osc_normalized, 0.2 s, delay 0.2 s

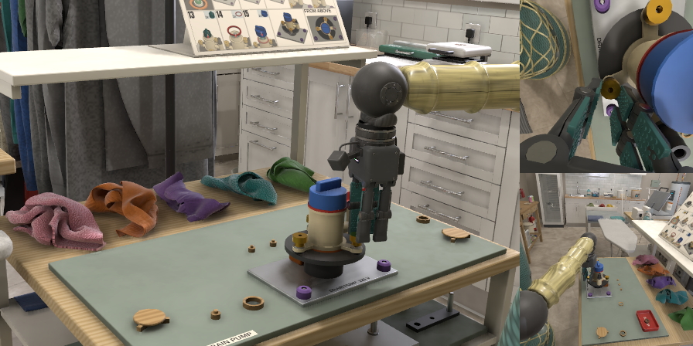R 544 -253 112, 0 0 -100, 85 -53 0, 23. Camera -42 660 533, 64 -71 -30, -73 -68 3

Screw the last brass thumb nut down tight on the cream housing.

[-0.016, 0.038, 0.000, 0.004, 0.003, -0.592, 0.72]
